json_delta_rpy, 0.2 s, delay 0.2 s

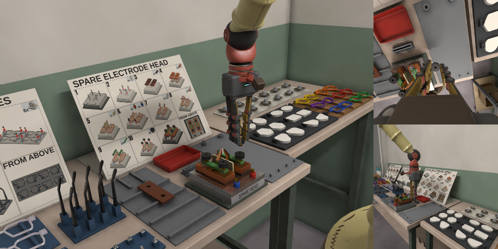R 659 11 920, -1 1 -100, 19 -98 -1, 23. Base. Camera -192 401 1342, 89 -25 -38, -29 -96 -5

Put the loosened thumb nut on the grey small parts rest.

{"arm": {"position": {"x": -0.6, "y": 0.3, "z": -16.3}, "grip": 0.10}}
